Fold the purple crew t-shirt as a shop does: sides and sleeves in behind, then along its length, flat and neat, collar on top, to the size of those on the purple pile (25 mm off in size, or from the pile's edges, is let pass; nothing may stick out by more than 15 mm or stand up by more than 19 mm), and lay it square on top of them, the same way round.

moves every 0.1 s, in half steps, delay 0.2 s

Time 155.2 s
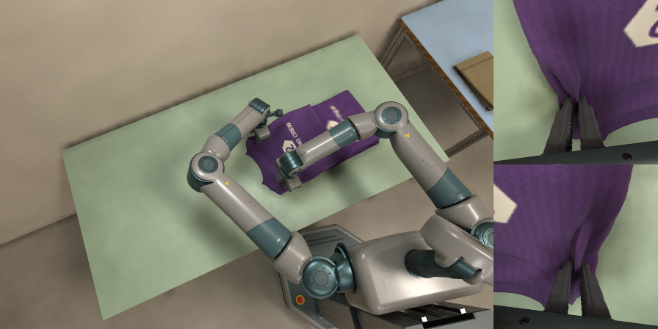C571 R527806334500600501540501409013e605718361 L500806385500600500540500409010e459710316

R503506495499500498494 L498506501501500502495
R503506495499500498494
R505506493
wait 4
R500500500497498500500 L502498496501498502500
R495492504497496500500 L506492492501496502500
R489482509498494501500 L509480489501494502500
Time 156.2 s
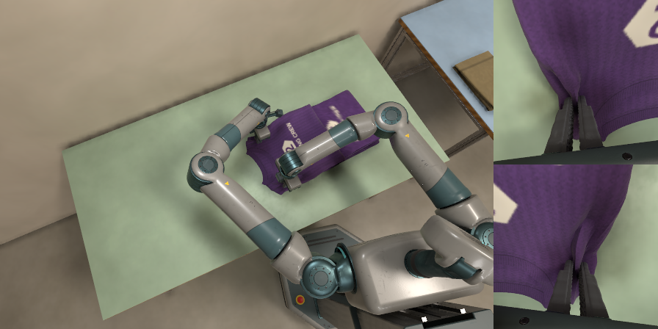C571 R527806334500600501540501408011e604718361 L500806385500600500540500408008e459710316

R483470511 L514468488e499476496
R479454513500500500500 L515452493500500500500
R478440514500508500500 L516440497500508500500
R476430512500514500500 L517430504500516500500
R476422512500518500500 L516422510500520500500
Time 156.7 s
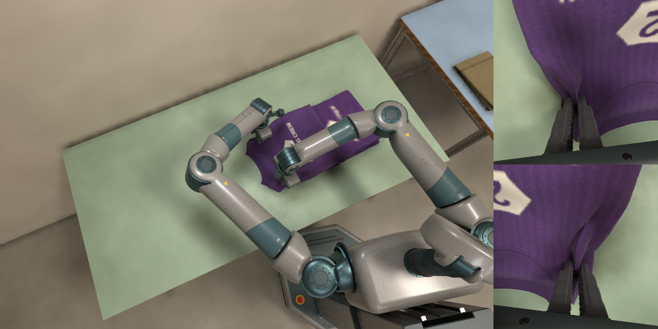C571 R525803336500600500542500409010e604716361 L501804384500600500542500409008e459707315

R478416511500520500500 L514416514500520500500
R479414510500520500500 L514414517500518500500
R484418506501518502500 L513418518500516500500
R487428503501514502500 L511426519500514500500
R493450501 L507448515
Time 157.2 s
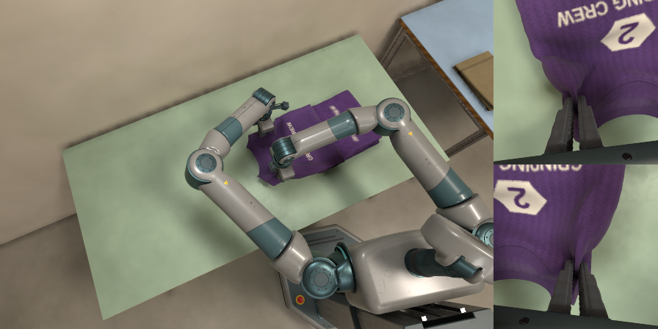C571 R520788339500600500532500405010e601708359 L504788386500600500532500405008e460701315

R497472500500506500500
hold
hold
hold
hold
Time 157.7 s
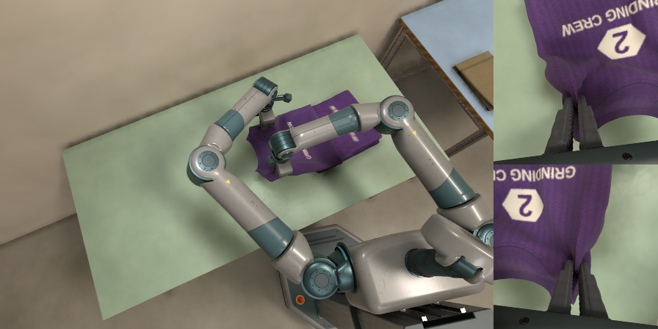C571 R518779340500600500526500403010e601703357 L505779388500600500526500404008e462697316

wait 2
R502498499
B500501500
B499506502
B498513503
B497522505
B496529507
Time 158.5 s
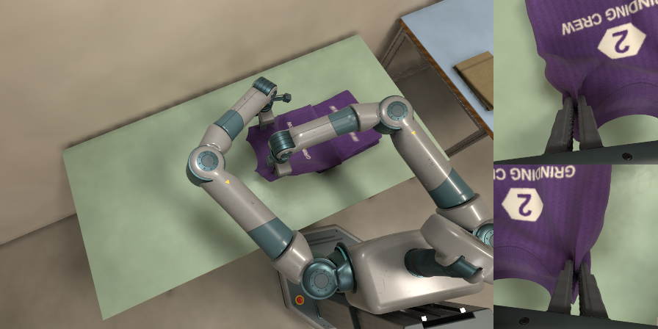C571 R517779339500600500526500403010e600703357 L503779388500600500527500404008e461697315

B495536510
B494542511
B493549512
B492554514
B492559515
